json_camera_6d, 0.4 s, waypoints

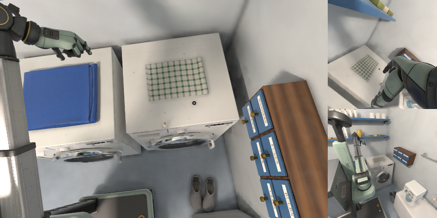R -306 -189 698, 7 36 93, 98 -20 1, 55, tips 15 -2 125, 15 94 126, 6 43 74, -10 40 66. Camera 1034, -6 -31 -95
{"arm": {"position": [-0.306, -0.189, 0.698], "rotation": [-0.189, -0.913, 0.362, 0.980, -0.200, 0.006], "gripper": 0.055, "thumb": [0.015, -0.002, 0.125], "index": [0.015, 0.094, 0.126], "middle": [0.006, 0.043, 0.074], "ring": [-0.010, 0.040, 0.066]}}

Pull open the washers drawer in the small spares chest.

{"arm": {"position": [-0.192, -0.146, 0.702], "rotation": [-0.428, -0.753, 0.500, 0.890, -0.446, 0.090], "gripper": 0.032, "thumb": [0.016, 0.015, 0.107], "index": [0.016, 0.077, 0.107], "middle": [0.006, 0.043, 0.074], "ring": [-0.010, 0.040, 0.066]}}
